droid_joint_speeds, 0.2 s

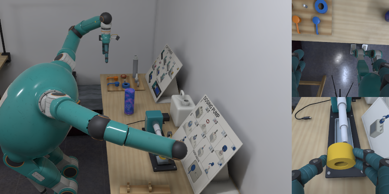R joints 112 87 -104 56 163 -88 -18, 552 -403 91, 0 76 -65, 100 1 0, 42, tips 0 -30 145, 12 29 146, -12 29 146. L joints 152 109 -82 120 -54 115 -40, 334 348 274, 0 0 -100, 0 -100 0, 126, tips 0 75 145, 12 -74 147, -12 -74 147. Torso joints 358. Base. Camera 246 -1450 938, 17 87 -46, 98 -17 6

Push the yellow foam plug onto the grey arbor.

[-0.60, -0.19, 0.85, -0.32, -0.02, -0.24, 0.06, 0.79, 0.000, 0.000, 0.000, 0.000, 0.000, 0.000, 0.000, 0.000, 0.000, -0.12, 0.00, 0.17, -0.01, 0.02, 0.03, 0.01, 0.00, 0.000, 0.000, 0.000, 0.000, 0.000, 0.000, 0.000, 0.000, 0.000, -0.008, 0.000, 0.000, 0.00]
